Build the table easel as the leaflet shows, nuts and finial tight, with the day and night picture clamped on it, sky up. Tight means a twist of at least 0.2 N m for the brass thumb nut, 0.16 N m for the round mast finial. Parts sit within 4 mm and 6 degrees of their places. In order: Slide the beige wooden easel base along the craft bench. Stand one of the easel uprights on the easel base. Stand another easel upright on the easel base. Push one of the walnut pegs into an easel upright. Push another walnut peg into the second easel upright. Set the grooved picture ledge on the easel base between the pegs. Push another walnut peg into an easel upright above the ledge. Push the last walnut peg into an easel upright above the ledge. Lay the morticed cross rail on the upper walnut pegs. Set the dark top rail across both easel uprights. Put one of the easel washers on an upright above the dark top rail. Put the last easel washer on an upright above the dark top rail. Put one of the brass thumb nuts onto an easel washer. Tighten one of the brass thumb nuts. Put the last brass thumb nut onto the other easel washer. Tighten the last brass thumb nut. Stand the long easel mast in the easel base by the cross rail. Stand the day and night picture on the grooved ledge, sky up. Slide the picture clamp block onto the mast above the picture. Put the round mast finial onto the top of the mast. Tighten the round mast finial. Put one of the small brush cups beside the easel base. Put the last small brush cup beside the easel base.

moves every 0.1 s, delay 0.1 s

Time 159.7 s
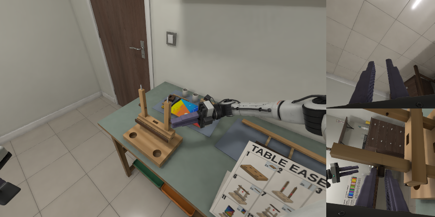C540 R509612352404514478512598513026e599561310 L399600278457589513498513401024e371528222 E480540

hold
hold
hold
hold
R502500498
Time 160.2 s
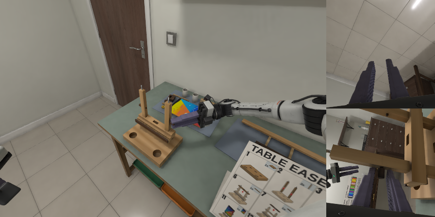C540 R509612352404514478512598513024e599561310 L399600278457589513498513401024e371528222 E480540

R504500497500500500476
R503501498
hold
R500500499
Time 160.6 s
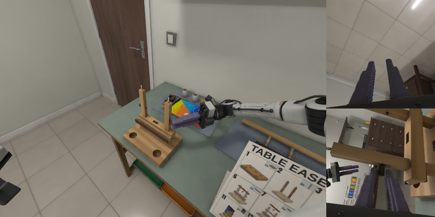C540 R510612351404514478512598513013e600560309 L399600278457589513498513401024e371528222 E480540

hold
R500500500
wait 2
R499500501
R498500502
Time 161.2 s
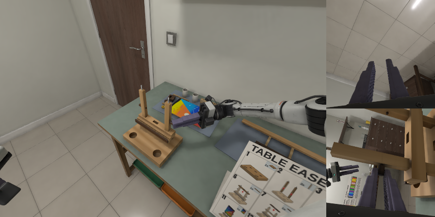C540 R510612351404514478512598513013e601560309 L399600278457589513498513401024e371528222 E480540

R497500503
R496500503
R497500502
hold
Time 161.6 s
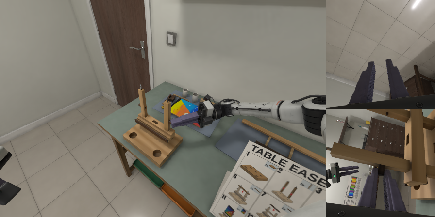C540 R508612352404514477512598513013e599561310 L399600278457589513498513401024e371528222 E480540

hold
R500501500500500500514
R500501500500500500511
hold
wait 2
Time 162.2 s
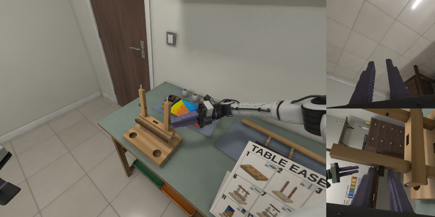C540 R508612352404514477512598513027e599561310 L399600278457589513498513401024e371528222 E480540

hold
hold
hold
R512498503
R524496506
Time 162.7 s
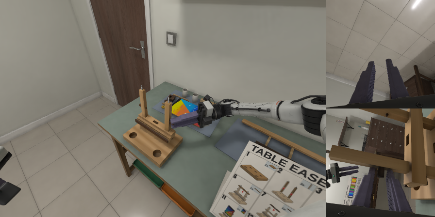C540 R508612352404514477512598513024e599561310 L399600278457589513498513401024e371528222 E480540

R531495507
R533496506500499498519
R541502503500495491500
R549509499501491484500
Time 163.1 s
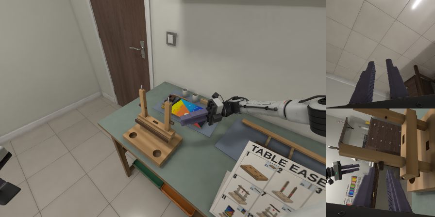C540 R521610355404516477513598513024e602560308 L399600278457589513498513401024e371528222 E480540

R554516494501486476500e492482509
R556521489501482469500
R557522488501481467500
R559522488500481466500
